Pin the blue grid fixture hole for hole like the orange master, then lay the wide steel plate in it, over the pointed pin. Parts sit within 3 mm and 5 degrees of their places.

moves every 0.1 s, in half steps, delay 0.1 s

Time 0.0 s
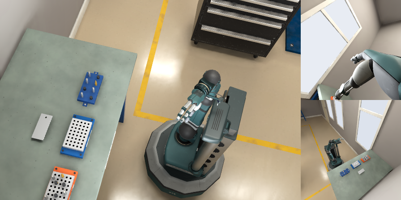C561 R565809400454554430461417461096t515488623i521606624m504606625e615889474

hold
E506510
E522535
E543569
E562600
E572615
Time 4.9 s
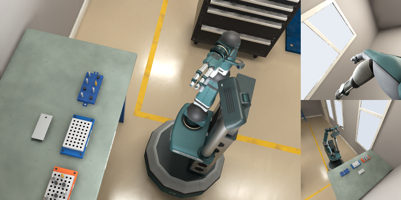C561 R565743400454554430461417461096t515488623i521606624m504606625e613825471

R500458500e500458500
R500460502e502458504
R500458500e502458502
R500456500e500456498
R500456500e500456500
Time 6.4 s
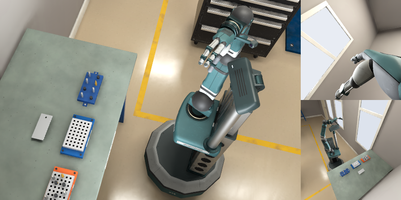C561 R565711400454554430461417461096t515488623i521606624m504606625e614792473

R500490500e500490500
hold
hold
R500498500
hold
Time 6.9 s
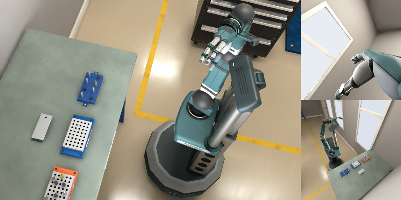C561 R565709400454554430461417461096t515488623i521606624m504606625e615789474

hold
B502500500
B512500500
B528500500
B541500500
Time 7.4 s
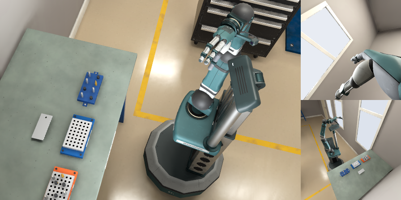C561 R563709400454554430461416461096t515488623i521606624m504606625e614789474

B544500500
B537500500
B522500500
hold
hold
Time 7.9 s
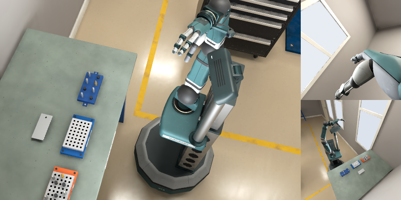C561 R545709407454554430461417461096t515488623i521606624m504606625e596789480

hold
hold
hold
hold
R488502503500506500500
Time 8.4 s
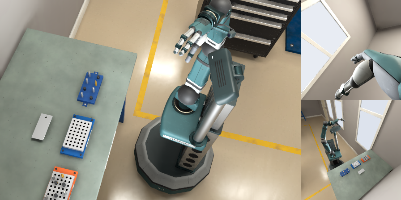C561 R546709406454554430461417461096t515488623i521606624m504606625e596789480

R470506509502512500500
R451510514502518498500
R435516519504524496500
R417524526506530496500
R405532532506532496500
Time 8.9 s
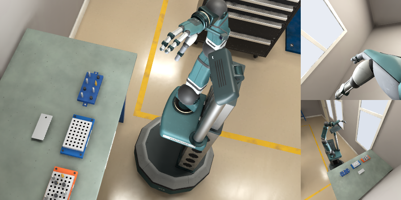C561 R535712410446556438454418466096t515488623i521606624m504606625e597789478

R400538538506534494500
R402540542508532492500
R404546544508530490500
R406550546508528490500
R408554548508526490500
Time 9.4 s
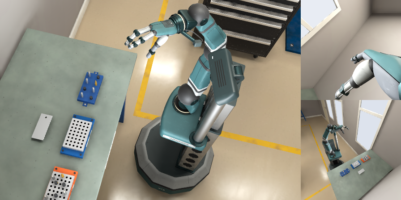C561 R510723419435564458441423475096t515488623i521606624m504606625e598789474

R410558548509524488500
R414562548507522488500
R418566548507520488500
R422572547507518486500
R424578545507516484500
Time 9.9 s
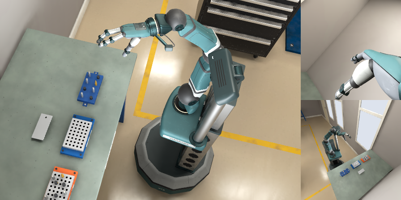C561 R488739430436572475429431483096t515488623i521606624m504606625e596788470

R428582541507514484500
R434586539507512484500
R438590533507510482500
R443594530505510480500
R449598526505508480500
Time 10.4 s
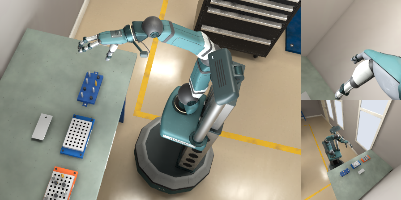C561 R471761439445583486418444488096t515488623i521606624m504606625e593788468

R453600524505506482500
R459602520505504482500
R463604516505504480500
R469608513505502480500
R474610509505502482500
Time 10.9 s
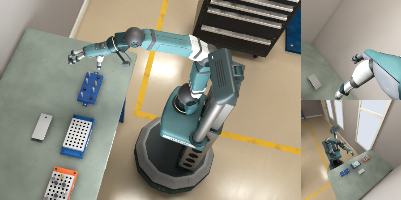C561 R461788444460591492409459490096t515488623i521606624m504606625e588787467

R482610507505500482500
R486610507505500480500
R492610506503500478500
R496610504503500478500
R502610502503500480500
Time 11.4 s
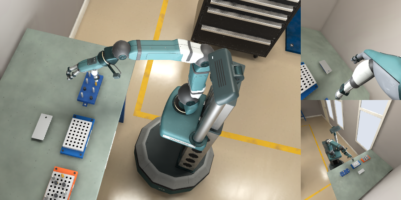C561 R457818446476597496404476489096t515488623i521606624m504606625e584787466

R506612502505498480500
R512608503505498480500
R516602505503500480500
R518590505503500484500
R516572503503500486500
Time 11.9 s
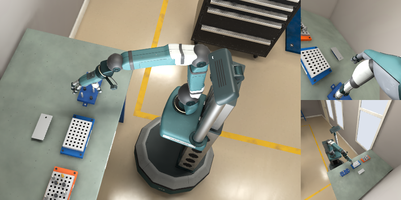C561 R460846447494600499401493488096t515488623i521606624m504606625e580788466

R514550501502498490500
R510532500502500494500
R506516502500500496500
hold
hold
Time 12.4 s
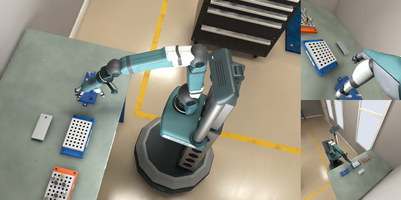C561 R463856447500600500401500487096t515488623i521606624m504606625e578788466

hold
hold
Ri501500500
Ri502500500m501500500
Rm502500500
Ri502500500
hold
R500500500
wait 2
R500508508500502500500t500511501i500485501m500488500
R497520516500504500500
